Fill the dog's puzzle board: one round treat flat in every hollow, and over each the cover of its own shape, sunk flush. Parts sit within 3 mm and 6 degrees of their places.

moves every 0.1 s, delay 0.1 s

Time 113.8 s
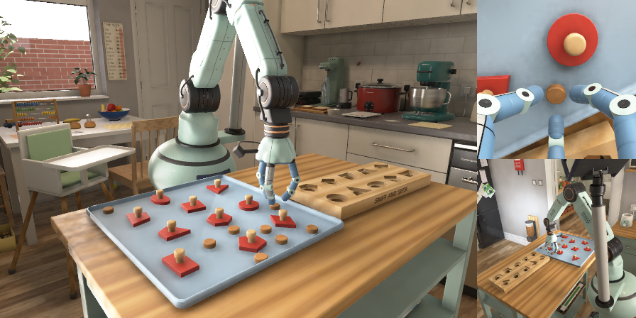C515 R523579447500600500539500592033t500475646i521512646m479512647e496456503

R500508500
R500506500
R500504500
hold
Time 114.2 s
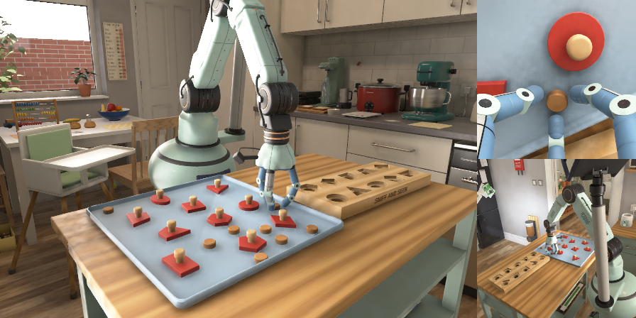C515 R523583447500600500539500592033t500475646i521512646m479512647e497457502

R500501500
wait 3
Rt500504500i496498500m504498500
hold
Rt500504500i496498500m505498500
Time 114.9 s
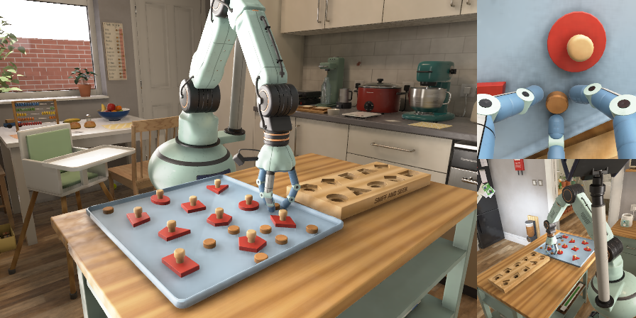C515 R523583447500600500539500592029t500477646i520511646m480511647e497458501

Rt500504500i496498500m505498500
Rt500504500i496498500m505498500
Rt500500501i499500500m501499500
Rt500503498i496497497m505497497
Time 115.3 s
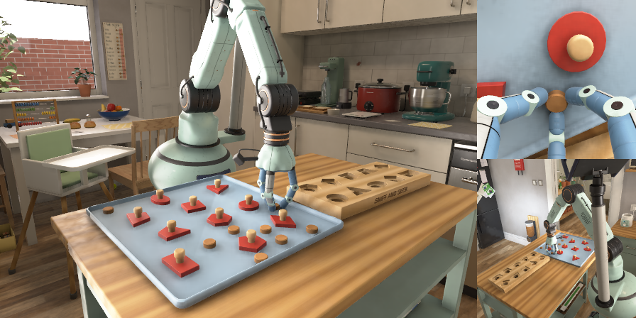C515 R523583447500600500539500592022t500481647i517510647m484510647e497458501

Rt500506497i492495495m509495495
Rt500509496i489494494m511493494
hold
Ri490495496m510494495
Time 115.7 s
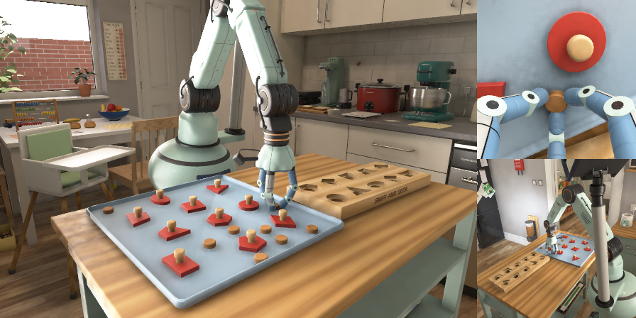C515 R523583447500600500539500592020t500481646i516509646m485509646e497458501

hold
hold
R500494500
R501487500
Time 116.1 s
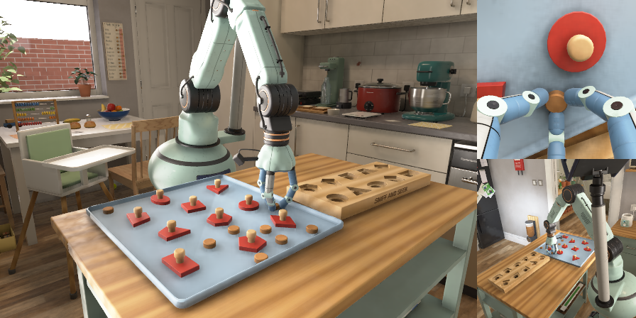C515 R523583447500600500539500592020t500482646i515509646m485509646e497458501

R502479501
R505474502
R517472504
R530475506
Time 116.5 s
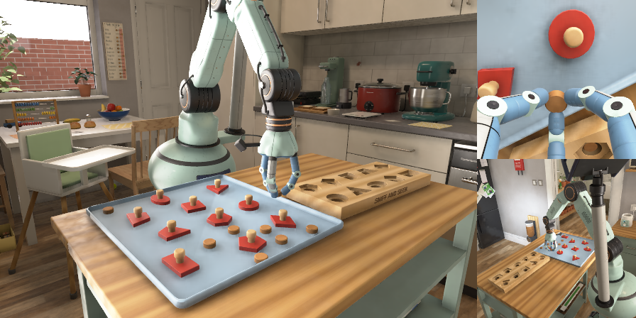C515 R525573448500600500539500592020t500482646i515509646m485509646e496454505

R543484509
R550494510501501500500
R552498509
R551499508500501500500
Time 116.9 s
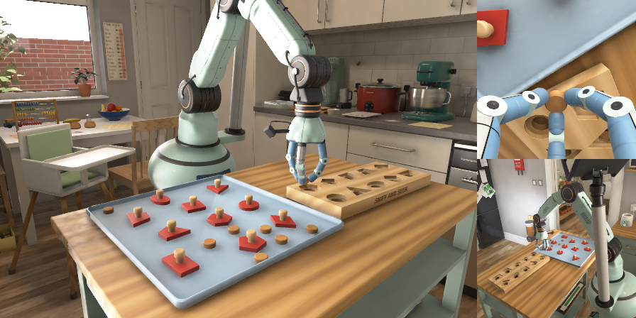C515 R545567451500600500540500592020t500482646i515509646m485509646e501454509

R549500509
R548502511500501499500
R546503511i491494495
R542503509500501499500
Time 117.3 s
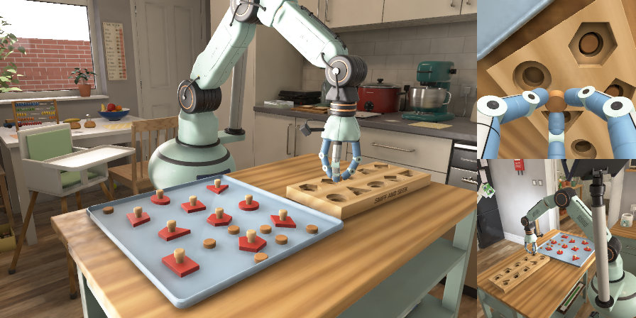C515 R566567455500600500541500591020t500482646i515509646m485509646e512460508

R533505507
R523508504
R511511502
R503511501
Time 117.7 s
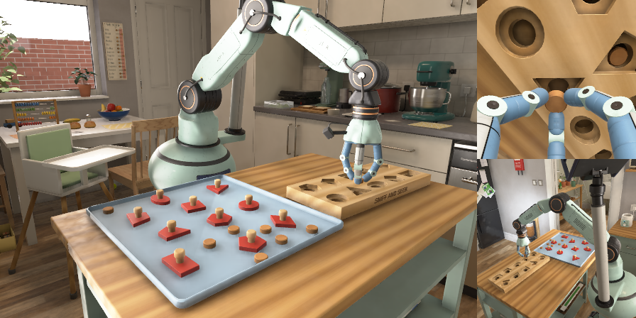C515 R579570458500600500542500591020t500482646i515509646m485509646e520467508

R500507501500500500500
hold
hold
hold
R500505501
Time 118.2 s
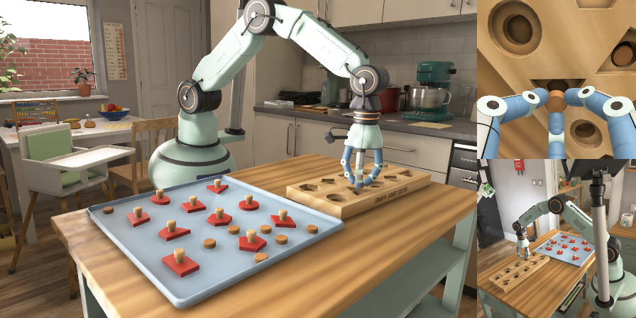C515 R579573458500600500542500591020t500482646i515509646m485509646e521468508

R501509502
R501510501
R500509500
R499506500
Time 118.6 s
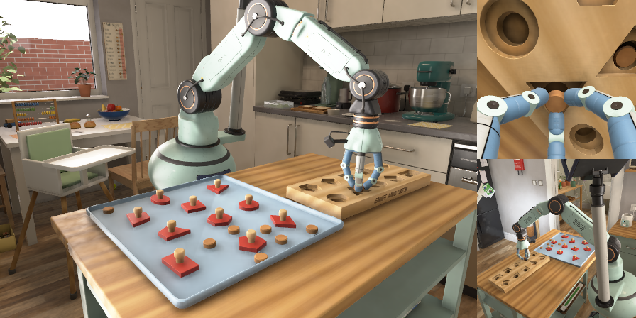C515 R579576459500600500542500591020t500482646i515509646m485509646e522469507

R500503500
hold
Rt500508496i492494496
R500500500
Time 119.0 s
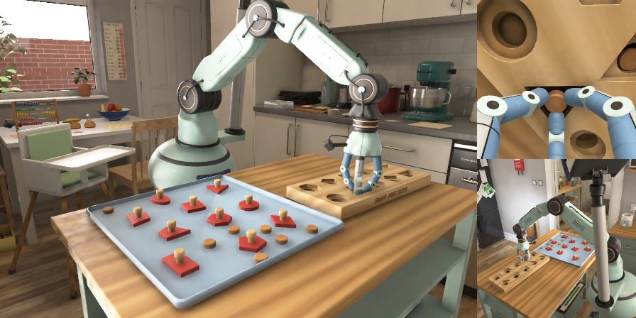C515 R579578459500600500542500591020t500482646i515509646m485509646e522470507

hold
Rt500506497i494496497m507496496
Rt500502499i498499499m502498499
Rt500499500i501501500m499501500
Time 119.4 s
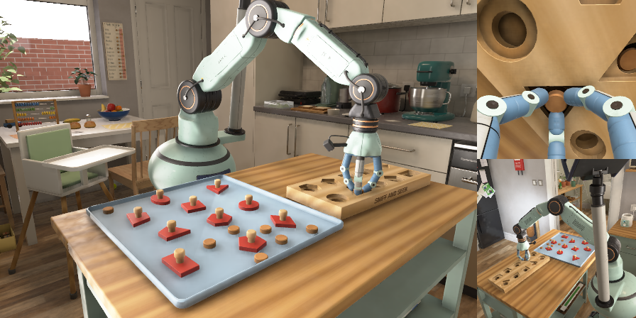C515 R579578459500600500542500591020t500481646i516509646m485509646e522470507

Rt500497500i502502500m497502500
Rt500497500i503501500
Ri502501500m498501500
Rm497501500
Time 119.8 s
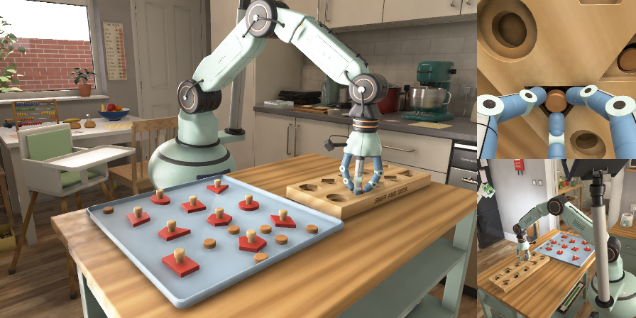C515 R579578459500600500542500591026t500478646i518510646m482510646e522470507

Rt500499500i501501500
Ri501501500
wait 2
R499494500
R498488499
